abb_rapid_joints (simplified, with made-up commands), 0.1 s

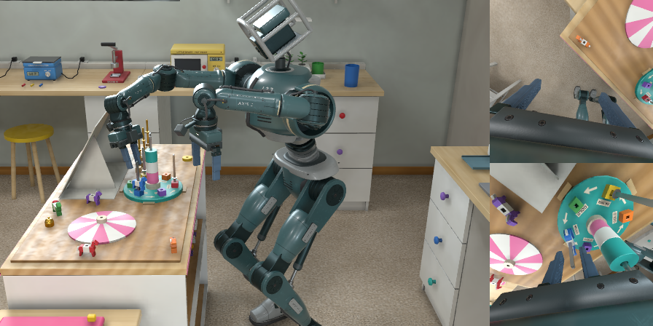R joints 99 16 -104 56 -60 83 -78, 568 -73 136, -14 24 -96, -90 -43 2, 30. L joints 121 52 -110 82 108 -98 27, 500 344 255, 0 0 -100, 0 -100 0, 110. Torso joints 302. Base. Camera 1171 1700 887, -47 -80 -38, -86 51 0
T_ROB_R: MoveAbsJ [98.6,15.9,-104.3,56.1,-60.1,82.7,-78.4], v10, fine, tool0;
T_ROB_R: g_MoveTo 30.4;
T_ROB_L: MoveAbsJ [121.2,52.4,-110.2,81.9,107.6,-97.7,27.3], v10, fine, tool0;
T_ROB_L: g_MoveTo 110.0;
Set_torso [302.5];
Set_base [0.0,0.0,0.0];

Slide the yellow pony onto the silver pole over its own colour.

T_ROB_R: MoveAbsJ [103.6,20.2,-102.7,58.9,-58.2,85.8,-72.7], v400, fine, tool0;
Set_base [-0.1,0.1,0.0];
